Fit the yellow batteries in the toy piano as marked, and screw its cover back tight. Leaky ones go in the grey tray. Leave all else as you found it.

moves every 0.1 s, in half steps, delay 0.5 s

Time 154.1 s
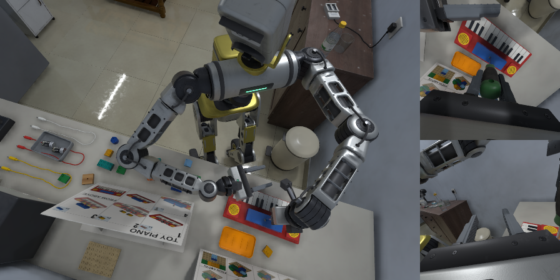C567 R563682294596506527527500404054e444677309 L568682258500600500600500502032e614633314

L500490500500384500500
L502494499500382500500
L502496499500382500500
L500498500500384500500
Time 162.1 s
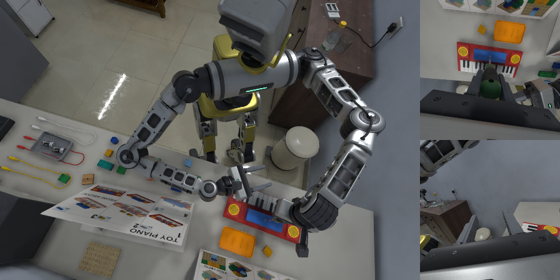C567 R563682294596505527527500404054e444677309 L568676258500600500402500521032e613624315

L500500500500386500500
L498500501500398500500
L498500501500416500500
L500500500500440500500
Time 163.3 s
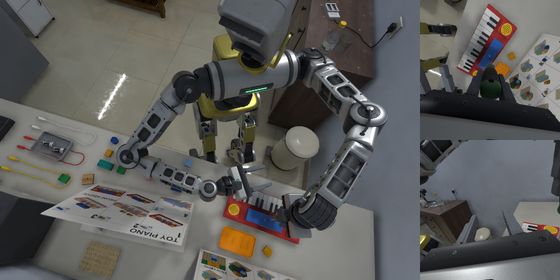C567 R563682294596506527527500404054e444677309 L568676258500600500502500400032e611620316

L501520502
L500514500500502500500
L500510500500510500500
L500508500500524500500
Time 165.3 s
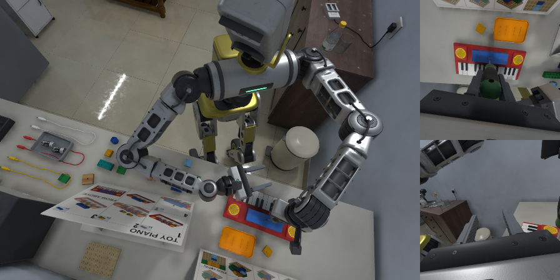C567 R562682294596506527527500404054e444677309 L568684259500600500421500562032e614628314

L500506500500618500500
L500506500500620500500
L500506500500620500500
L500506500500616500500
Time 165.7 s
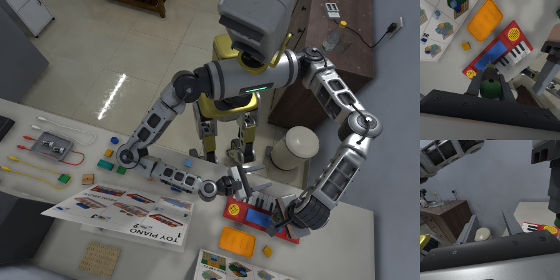C567 R562682294596506527527500404054e444677309 L568684258500600500496500600032e614630314

L500506500500602500500
L500506500500586500500
L500506500500562500500
L500504500500538500500
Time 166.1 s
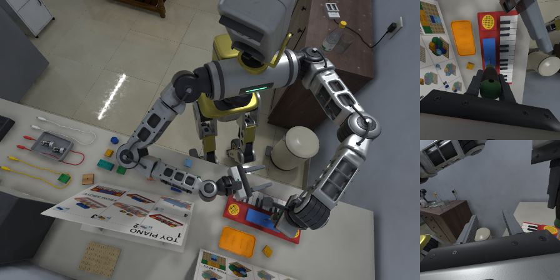C567 R563682294596506527527500404054e444677309 L568684258500600500566500575032e614631314

L500494500500518500500
L500482500
L500476500500490500500
L498480501500476500500
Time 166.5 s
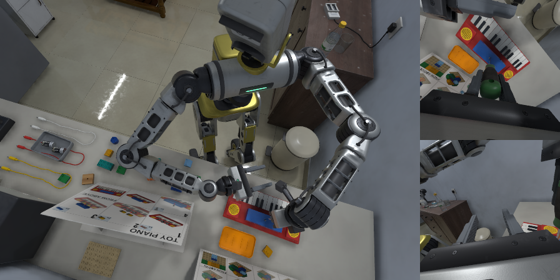C567 R563682294596506527527500404054e444677309 L568684258500600500599500511032e615632314

L498482501502452499500
L500482500500430500500
L500484500500408500500
L502486499500392500500
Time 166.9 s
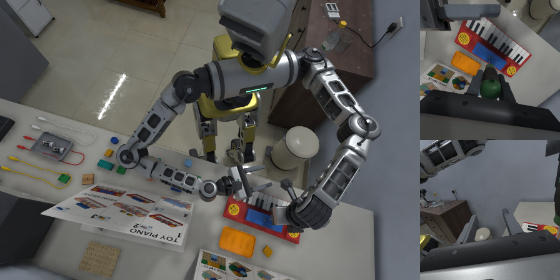C567 R563682294596506527527500404054e444677309 L568681258500600500600500506032e615631314

L500488500500384500500e497482503
L500492500500382500500
L500496500500382500500
L500500500500384500500
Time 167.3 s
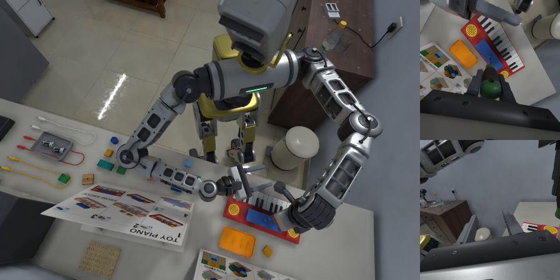C567 R562682294596505527527500404054e444677309 L568678258500600500590500544032e614629314

L500500500500384500500
L498500501500382500500
L500500500500382500500
L500500500500384500500
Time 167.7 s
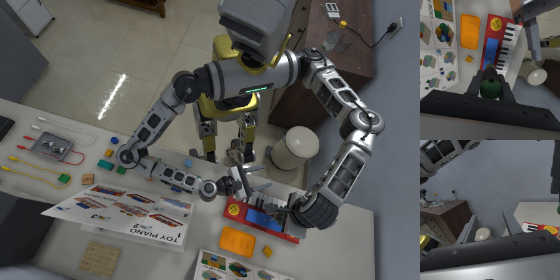C567 R563682294596506527527500404054e444677309 L568676258500600500515500599032e613626315

L500498500500384500500
L498498501500382500500
L498500501500382500500
L501500502500382500500e497484503
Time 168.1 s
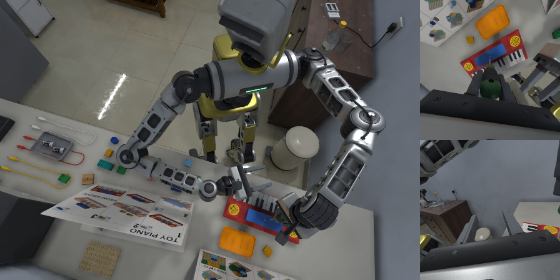C567 R563682294596506527527500404054e444677309 L568676258500600500434500575032e613624315

Re498492499 L501500502499382498500
L500500500500384500500
L500500500500384500500
L502500499500384500500
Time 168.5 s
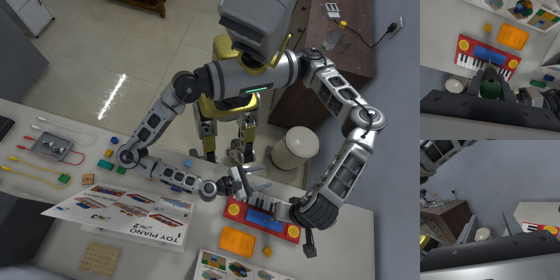C567 R563682294596506527527500404054e444677309 L568676258500600500400500498032e613623315

L500498500500398500500
L500500500500416500500
L500500500500440500500
L500500500500464500500
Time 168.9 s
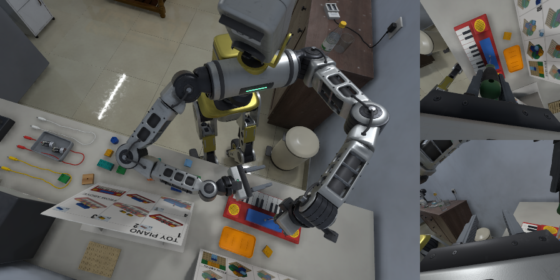C567 R562682294596506527527500404054e444676308 L568676259500600500429500430032e612620316

L500498500500484500500
L500498500500494500500
hold
hold
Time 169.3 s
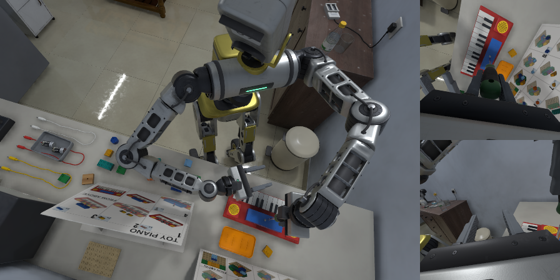C567 R563682294596506527527500404054e444676308 L568676259500600500491500400032e611618316

L498518499
L498534499
L498536499
L499526498
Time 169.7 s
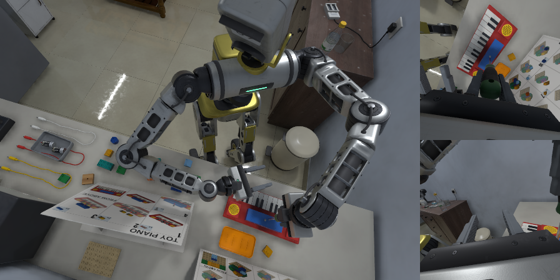C567 R563682294596506527527500404054e444676308 L568676259500600500503500400032e611617316

L500520500
L500516500500502500500
L500510500500510500500
L499508498500522500500
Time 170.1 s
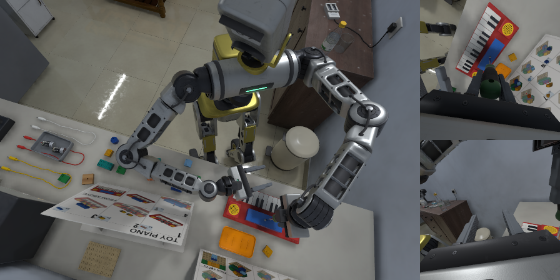C567 R563682294596506527527500404054e444676308 L568681258500600500503500400032e611619316

L499508498500546500500
L500506500500568500500
L502508499498590501500
L501508498499604502500
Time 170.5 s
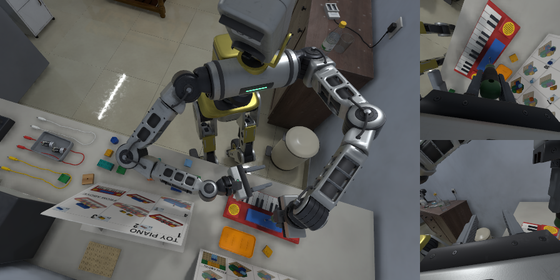C567 R563682294596506527527500404054e444676308 L568684258500600500500500400032e611621315

L501508498500610500500
L499508498500612500500
L499508498498612501500
L501508498499612502500
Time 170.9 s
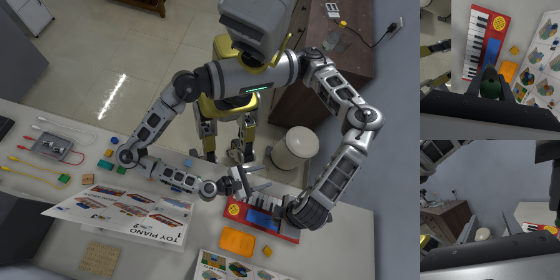C567 R562682294596506527527500404054e444676308 L568684258501600500463501407032e611622315

L501508498499612502500
L499508498498612501500
L499508498498612501500
L499508498499614502500
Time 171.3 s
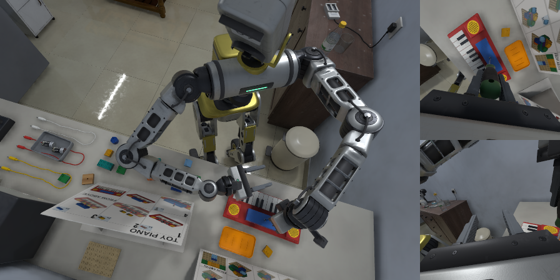C567 R562682294596506527527500404054e444676308 L568684258501600501404501472032e612625314

L501508498501614502500
L499508498499612502500
L499508498498600501500
L499508498498584501500
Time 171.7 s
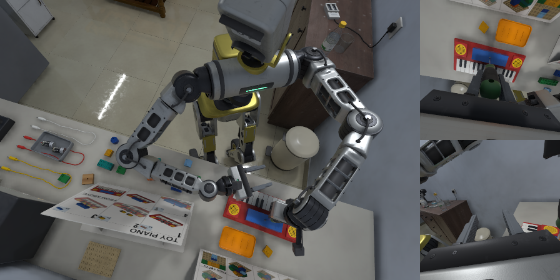C567 R563682294596506527527500404054e444676308 L568684258501600500414501551032e613627314

L499508496501560502500
L499508496501540502500
L498508499498522501500
hold
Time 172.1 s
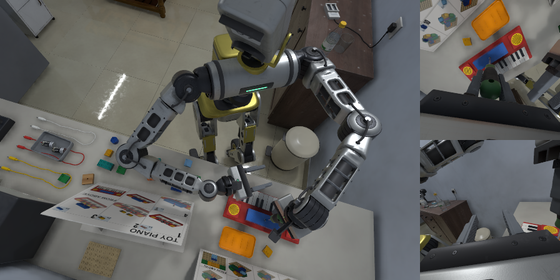C567 R563682294596506527527500404054e444676308 L568684258501600500467500594032e613629314

L499508498
hold
L499508498499502502500
L499506498498488501500
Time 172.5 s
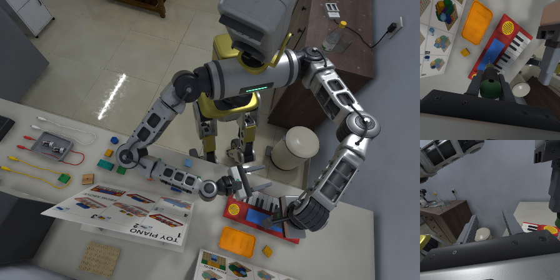C567 R563682294596506527527500404054e444676308 L568684258501600501503499600032e613630314

L499504498498472501500
L499498498498476501500
L499488498
L501470496
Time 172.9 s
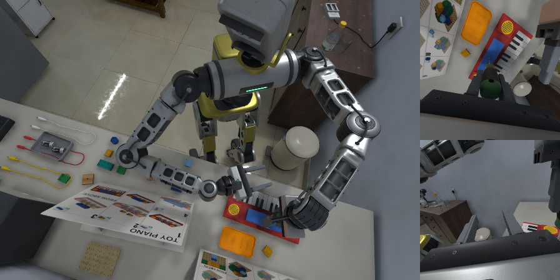C567 R563682294596506527527500404054e444676308 L568684258501600501503499600032e613629314

L504456499
L515452516500498500500
L527456536500494500500e544468520
L544478558501488502500e574474532
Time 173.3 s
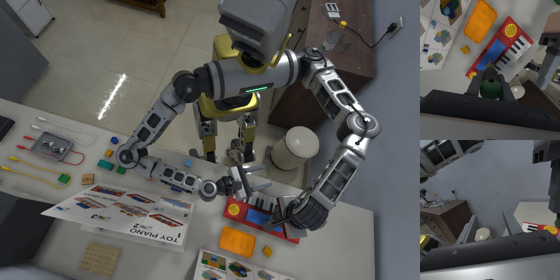C567 R563682294596506527527500404054e444676308 L568683258501600500489500599032e613629314

R502500499 L560504576501486502500
R513500488 L567518582502484499500
R525502472 L563518577502484499500
R544502451 L546512557502488499500
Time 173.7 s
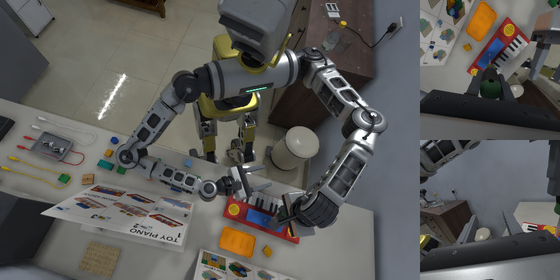C567 R562682294596505527527500404054e444676308 L571674261500600499487501599032e618623316

R556502437 L529508535502494499500
R547502446 L513504517
R528502467
R512502484 L501500502
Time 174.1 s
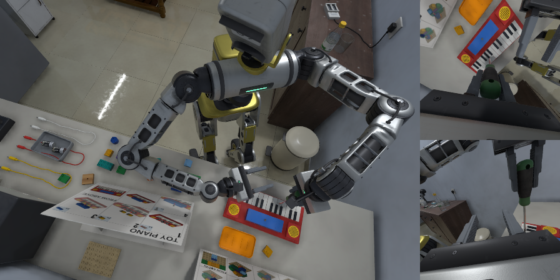C567 R565682291596505527527500404054e447677306 L584676278500600499476501597032e637622326

R506500492
hold
R500500500
hold
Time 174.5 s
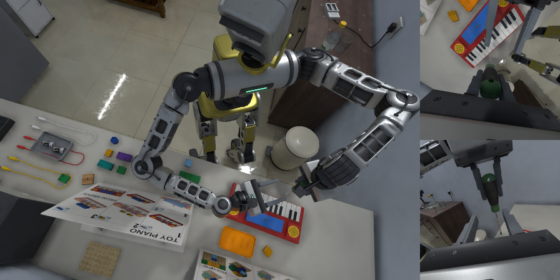C567 R574682280596505528528500404054e458679300 L588677282500600500474500596032e642622330

hold
R509500502
R520502504
R534502509
R545502511
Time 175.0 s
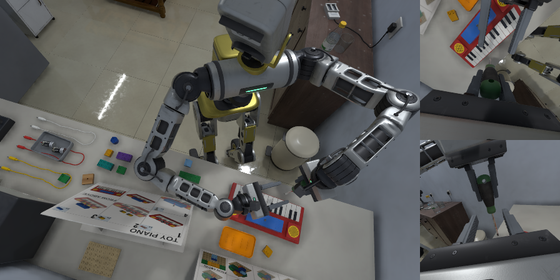C567 R575682279596506527527500404054e459679299 L588677283500600500474500596032e642623330

R550502512
R545502511
R531500507
R520502504
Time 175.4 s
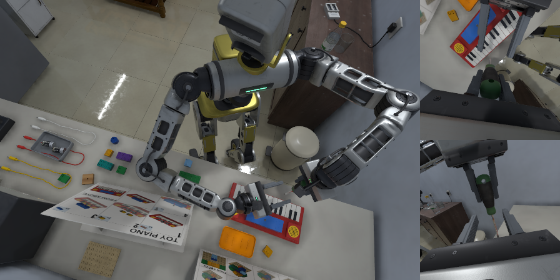C567 R578683280596505527527500404054e461680299 L588677282500600500474500596032e642623330

R509502503
R504502501
hold
hold
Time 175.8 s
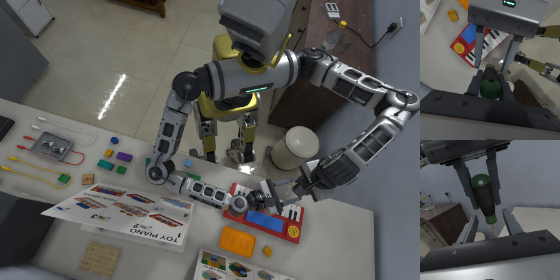C567 R588683283596505527527500404054e469681296 L588677282500600500474500596032e642623330

R501500502500500500460
R501500502500500500460
R498500501500500500460e497492497
R500500500500500500490
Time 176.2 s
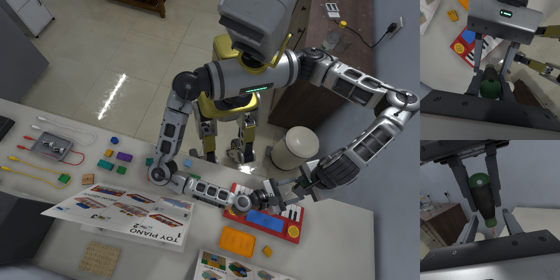C567 R590683283596506527527500404054e471682296 L588677282500600500474500596032e642623330

R500500500500500500490
R500500500500500500490
hold
hold
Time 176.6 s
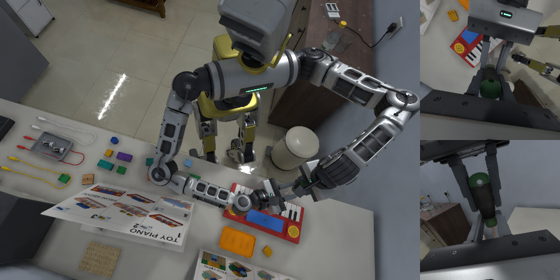C567 R590683283596506527527500404026e470681296 L588677283500600500474500596032e642622330

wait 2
L500500500500498500526
hold
L500500500500500500500
hold
L500492500
L500476500
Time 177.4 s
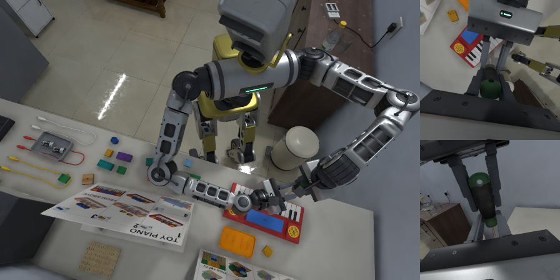C567 R590683283596506527527500404026e470681295 L588677282500600500474500596032e642622330

L498452501
L498428501
R490506501495500506500 L501412502
R473516502486500515500 L502408501
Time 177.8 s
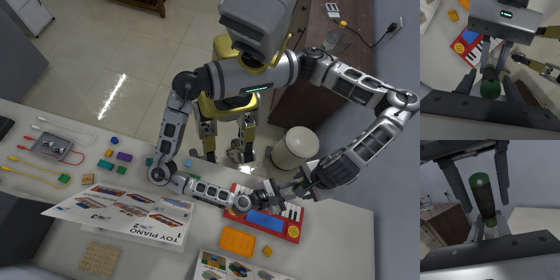C567 R590683283596506527527500404026e470681295 L588676282500600500473500596058e642622330

R449530503469496528500 L502422499
R418548506455490545500 L499448498
R397558504446486556500 L498472499
R389560504445482560500
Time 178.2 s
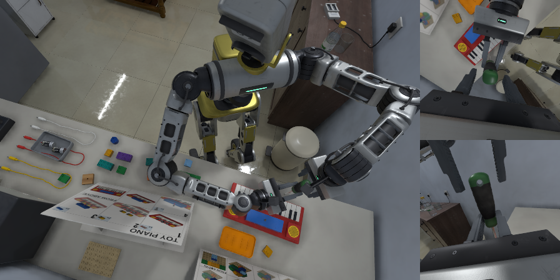C567 R589684283596507527527499404026e470680295 L588662283500600500473500596058e641616331

R385562507448476562500 L500498500
R383562506450470563500
R381558507455466566500e484446501
R380556505459464567500e495454497
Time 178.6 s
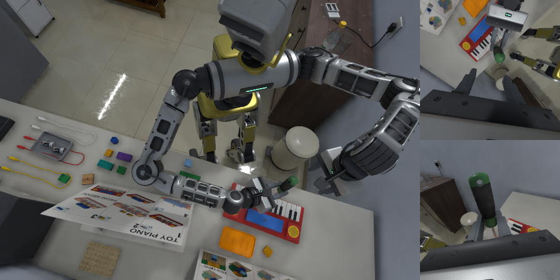C567 R576691284589537525534483407026e461669293 L588650282500600500473500596058e639612332

R384554504465462565500e505466494
R389552504471462563500
R409546504479468554500
R440542501488478537500
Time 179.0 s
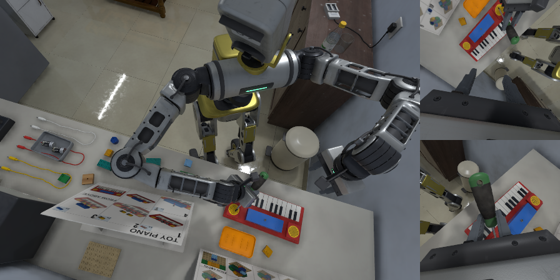C567 R548706285553583515565472429026e450649293 L588650282500600500473500596058e638611332

R466534500494486521500
R485522500
R496512501
R500506500501500502500
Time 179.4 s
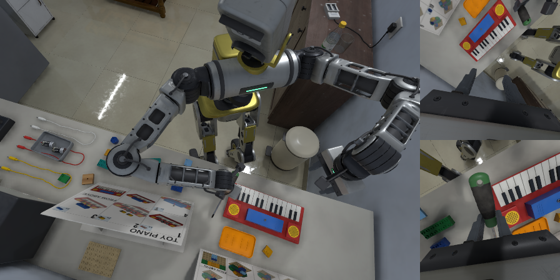C567 R526717286510599502588492454026e451644292 L588650282500600500473500596058e638611332

hold
hold
hold
R502506499
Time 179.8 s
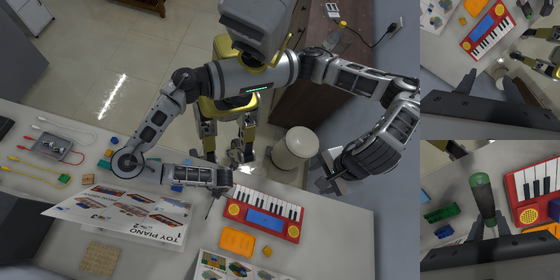C567 R521722286501600500591499459026e452646291 L588650282500600500473500596058e638611332

R502516499
R500528500
R500536500
R500542500
R500540500
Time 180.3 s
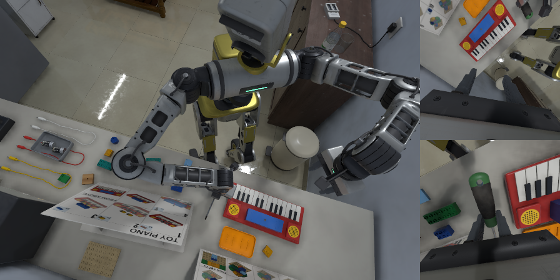C567 R521722286500600500591500459026e453646291 L588650282500600500473500596058e638611332

R500530500e505508496
R500518500 Le499496502
R499508498
R500502500500500500524
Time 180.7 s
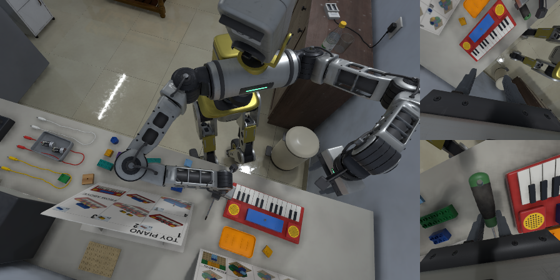C567 R521728286500600500591500459026e454649291 L588650282500600500473500596058e638611332

hold
hold
R498500501
hold
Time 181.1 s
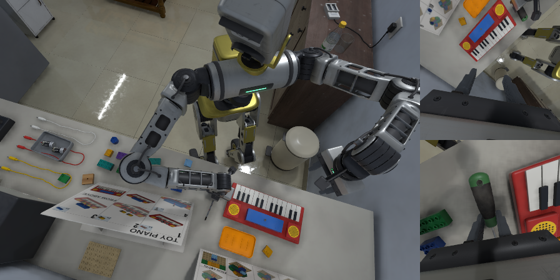C567 R521735286500600500591500459026e455651290 L588650282500600500473500596058e638611332

hold
hold
R500488500
R500470500500500500503
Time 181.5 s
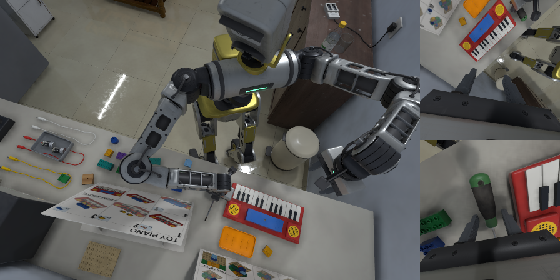C567 R521735286500600500591500459050e455651290 L588650282500600500473500596058e638610332

R502444499
R502422501500500500512
R501410502
R501408502500500500525
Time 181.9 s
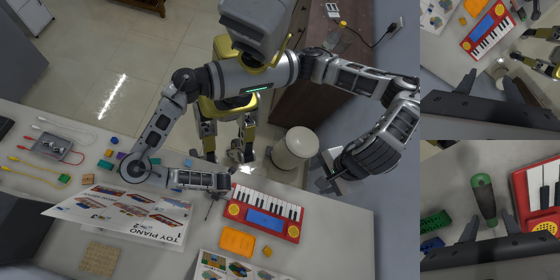C567 R521734286500600500591500459050e455651290 L588650282500600500473500596058e638610332

R500412500
R499422498500500500507
R499444498e493470504
R500466500
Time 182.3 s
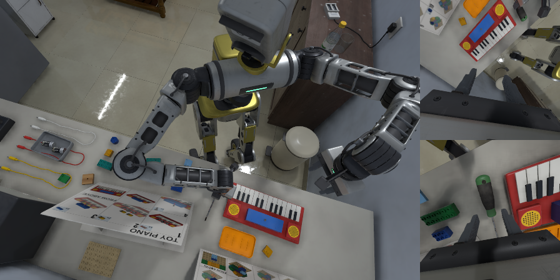C567 R521719286500600500591500459050e452644291 L588650282500600500473500596058e638610332

R500484500
hold
hold
hold
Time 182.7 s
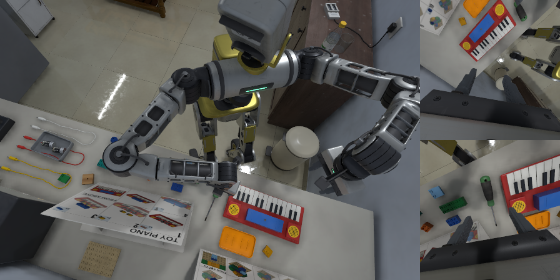C567 R521702286500600500591499459080e450637292 L588650282500600500473500596058e638610332

hold
hold
hold
hold
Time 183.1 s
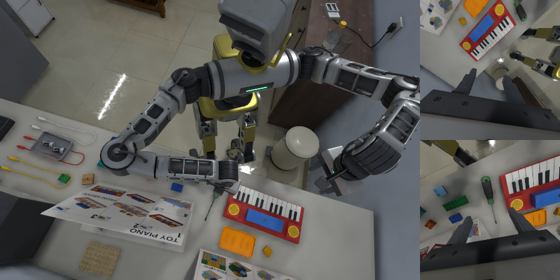C567 R521700286500600500591500459080e450636292 L588650282500600500473500596058e638610332

hold
hold
hold
hold
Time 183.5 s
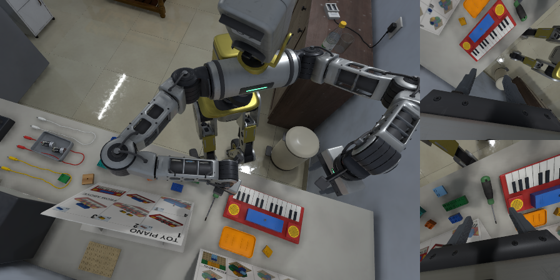C567 R521700286500600500591500459080e450636292 L588650282500600500473500596058e638610332

hold
hold
